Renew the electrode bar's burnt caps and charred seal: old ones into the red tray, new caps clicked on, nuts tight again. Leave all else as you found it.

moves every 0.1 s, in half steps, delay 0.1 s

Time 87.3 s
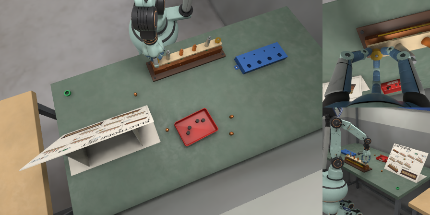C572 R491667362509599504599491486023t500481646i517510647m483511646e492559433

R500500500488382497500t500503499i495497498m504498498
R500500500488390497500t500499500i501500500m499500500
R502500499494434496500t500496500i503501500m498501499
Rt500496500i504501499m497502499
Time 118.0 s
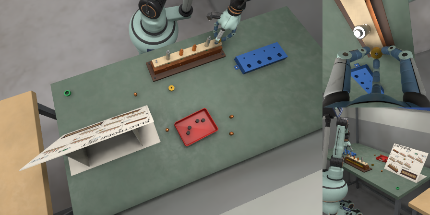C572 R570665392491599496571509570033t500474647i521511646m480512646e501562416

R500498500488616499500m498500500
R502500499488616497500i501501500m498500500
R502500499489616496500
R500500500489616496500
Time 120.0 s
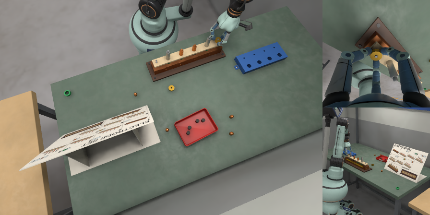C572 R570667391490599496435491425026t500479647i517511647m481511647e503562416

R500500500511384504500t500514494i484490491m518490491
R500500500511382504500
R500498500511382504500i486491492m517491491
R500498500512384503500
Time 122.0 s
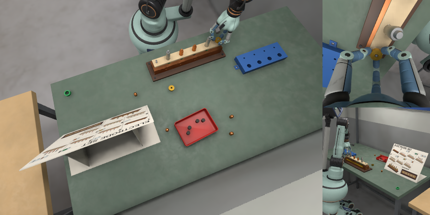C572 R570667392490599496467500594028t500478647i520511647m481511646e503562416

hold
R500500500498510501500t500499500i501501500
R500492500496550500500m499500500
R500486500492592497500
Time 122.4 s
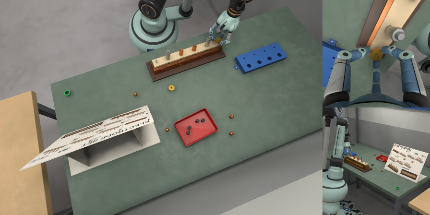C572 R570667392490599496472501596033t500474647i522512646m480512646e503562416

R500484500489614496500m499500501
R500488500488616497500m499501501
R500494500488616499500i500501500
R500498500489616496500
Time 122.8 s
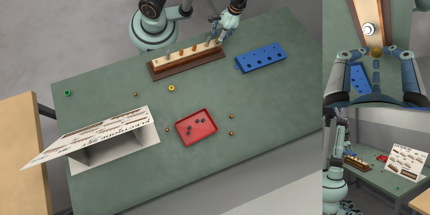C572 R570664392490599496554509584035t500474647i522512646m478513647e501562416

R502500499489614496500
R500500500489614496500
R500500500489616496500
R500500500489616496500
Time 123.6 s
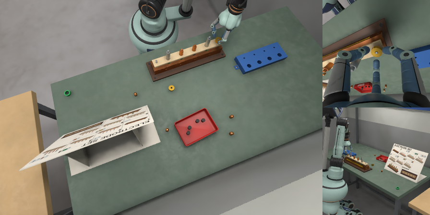C572 R570664391490599497570505429035t500474647i522513646m478513647e502562416

R500500500489616496500
R500500500489618496500
R500500500488616497500
R500502500488616497500
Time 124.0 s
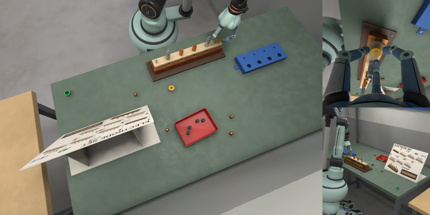C572 R570664392490599496488495401035t500474647i522513646m478513647e502562416

R500508500489614496500
R500514500489618496500t500506500i496498501m505497500
R500516500488618497500
R500514500490602498500t500506500i496497500m505497500
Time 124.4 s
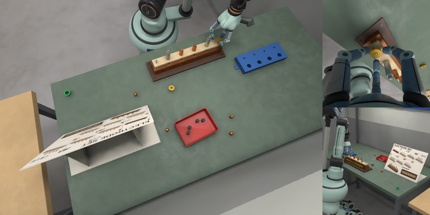C572 R570666391490599497416490447031t500477647i521512647m480512647e503562416

R500506500497516499500t500501499i495497499m501499499
R500502500505430502500t500502499i498499499m502498499
R500500500511390504500t500507497i493496497m509495496
R500500500512382503500t500512495i488492493m515492493
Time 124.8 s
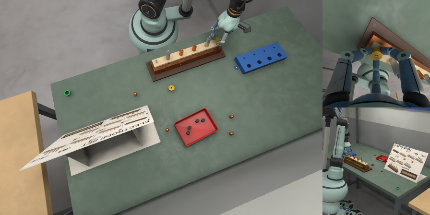C572 R570667392490599496420490441027t500479647i518511647m481510647e503563416

R500500500512384503500t500515493i484489491m519490490
R500498500511384504500t500514494
R500498500511382504500
R500498500512384503500m518491491
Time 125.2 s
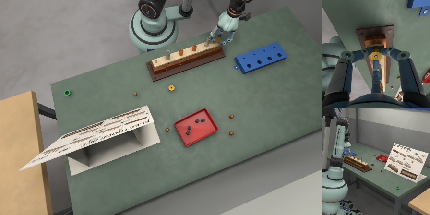C572 R570667392490599496496495400024t500480646i517510646m482510647e503562416

R499498498512384503500
R499500498511384504500
R500500500511386504500
R500498500511382504500
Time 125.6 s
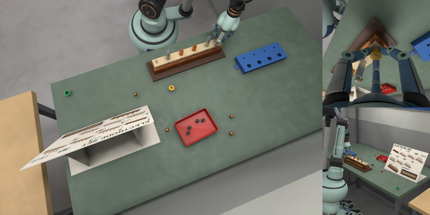C572 R570667392491599496575504434024t500480647i517509646m483509647e503562416

R500498500511384504500t500515493i485492493m517492491
R500500500511384506500
R500500500511386506500
R500498500511382506500
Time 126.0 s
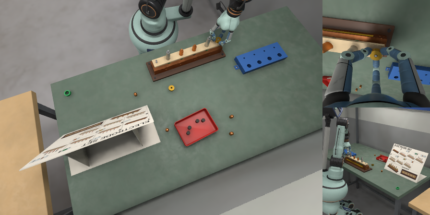C572 R570667392491599496599509505023t500480647i517509646m483509646e503562416

R500498500511384504500
R500500500512382503500
R500500500511386504500
R500500500511386504500t500512495i487493494m511494495
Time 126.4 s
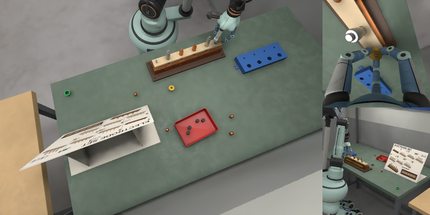C572 R570667392491600496557508582023t500480647i518509646m484510646e503562416

R500500500511382506500t500504499i495498498m504497499
R500498500509400505500t500499500i501500500m499500500
R500492500501480502500t500496500i502501500m497501500
R499486498492568497500t500495500i504502500m496502500
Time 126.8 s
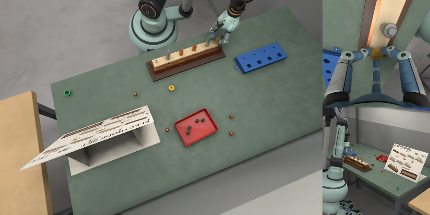C572 R570667392490599496476501597027t500478647i520510647m482511646e503562416

R500484500489610496500
R500486500489618496500
R500492500488618499500i500501499
R500498500488616499500t500500499m499500500
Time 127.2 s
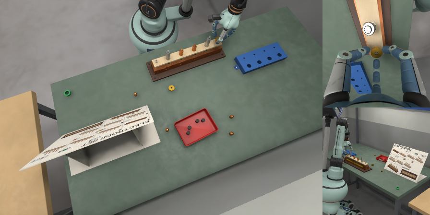C572 R570663391491599496553508584035t500474647i523512647m479512646e501562417

R500502500489618496500
R500500500489616496500
R500500500489616496500
R500500500488618497500
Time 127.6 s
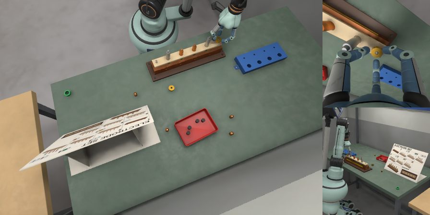C572 R570663392490599496599510511034t500474646i522512646m479512646e501562417

R500500500488616497500m499501500
R500500500489614496500
R500500500489616496500
R500500500489618496500
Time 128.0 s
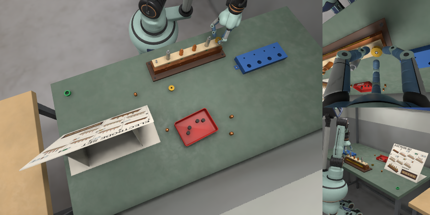C572 R570664392490599496570504429035t500474646i522513646m478513646e501562417

R500500500489616496500
R500500500488618497500
R500500500488614497500
R500502500488618497500
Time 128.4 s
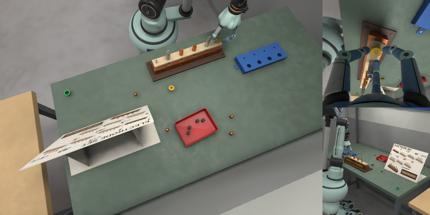C572 R570664392490599496489495401035t500474646i522513646m478513646e501562417

R500508500489616496500
R500514500489616496500t500504500i496498500m504498500
R500516500488616497500
R500514500489608496500t500504500m504498500
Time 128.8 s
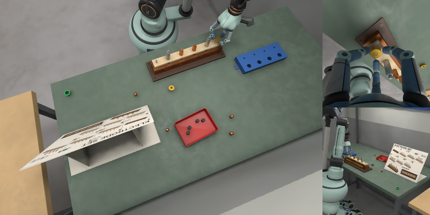C572 R570665391490599496423490437034t500475646i521512646m478513646e502562416

R500508500495566498500t500504500i496498500m504497500
R500502500497524499500t500504500i496498500m499500500
Rt500501499i498499499m502498499
Rt500506497i492495496m509494496
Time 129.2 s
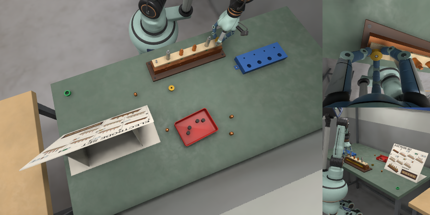C572 R570667391491599496402490485027t500480647i518511647m481512647e503562416

R500502500501492502500t500508496i489493494m513492494
R500500500505450502500
R500498500510406502500i489494495m511494495
R500498500511388504500t500508496m512494494
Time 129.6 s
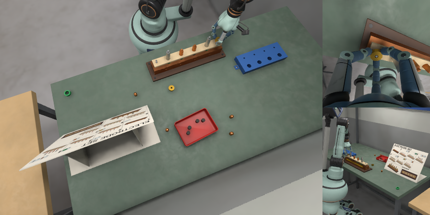C572 R570667392490599496405489469024t500480646i517510646m482510646e503563416

R500498500511386504500t500510496i488493494m514493493
R500498500512382503500t500511495i486492493m516492492
R500498500512384503500t500512495i486491492
R500498500512382503500
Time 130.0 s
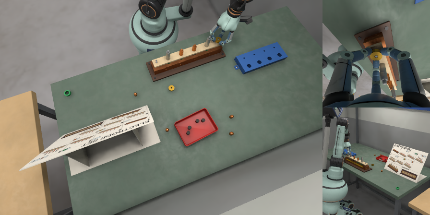C572 R570667392490599496473494404024t500480646i516510646m482510646e503563416

R500498500511382504500
R500498500511382504500
R500498500512382503500
R499498498512384503500i488492494m517493492
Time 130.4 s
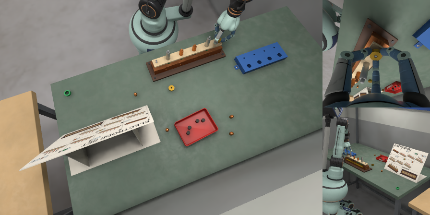C572 R570667392491599496559502419024t500480646i516509645m482509646e503562416

R499498498511384504500
R500498500511386504500
R500498500511382506500
R500498500511382506500
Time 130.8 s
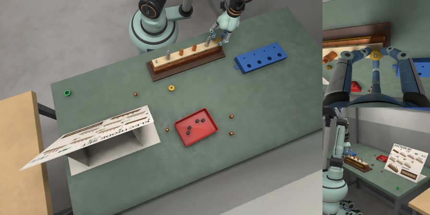C572 R570667392491600496599509494024t500479646i517509645m483509646e503562416

R500498500511382504500
R499498498511384504500
R499498498511386504500t500513494i486493493m514494493
R500498500511384504500
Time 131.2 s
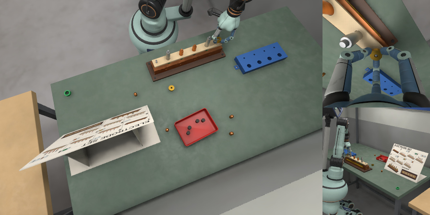C572 R570667392491599496566509574024t500480646i518509646m484510646e503562416

R500498500511382504500t500510496i488494495m511494495
R500498500511382504500t500503499i496498499m504498499
R500498500509400505500t500499500i501500500m499500500
R500492500501480502500t500497500i502501499m497501500
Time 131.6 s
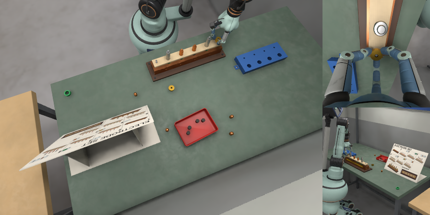C572 R570667392491600496495503600025t500480646i519510647m483510646e502562416

R500484500493568499500t500496500i503501499m497502500
R500484500489608496500
R500488500489616496500
R500494500489618496500t500499500i501501500m499501500
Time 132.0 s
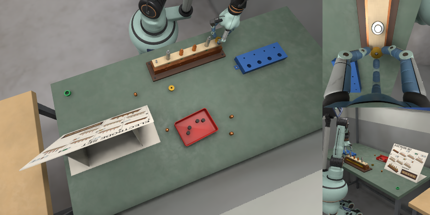C572 R570664392491599496534507594032t500475647i522511646m480512646e501562417

R500498500489616496500i500501500m498500500
R500500500490616498500i500501501
R500500500490616498500
R502500499488616497500i500501500
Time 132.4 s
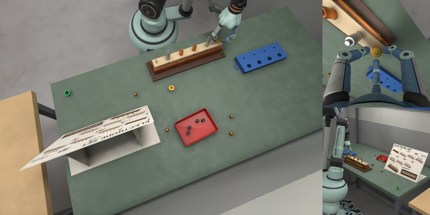C572 R570663392490599496594510532034t500475647i522512647m478512646e501562417

R500500500488616497500
R500500500489618496500
R500500500489616496500
R500500500489616496500
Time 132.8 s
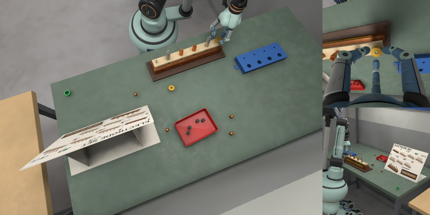C572 R570663392490599496590507456035t500475647i522513646m478512646e501562417

R500500500489618496500
R500500500488618497500
R500500500488616497500
R500500500489616496500
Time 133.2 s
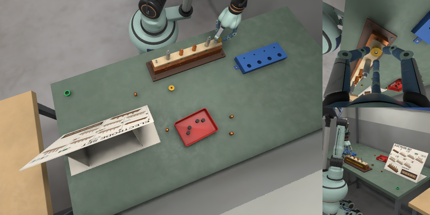C572 R570663391490599496522499403035t500475647i522513646m478512646e501562417

R500502500489616496500
R500508500488618497500
R500514500488616497500t500505500i496498500m504498500
R500516500488618497500
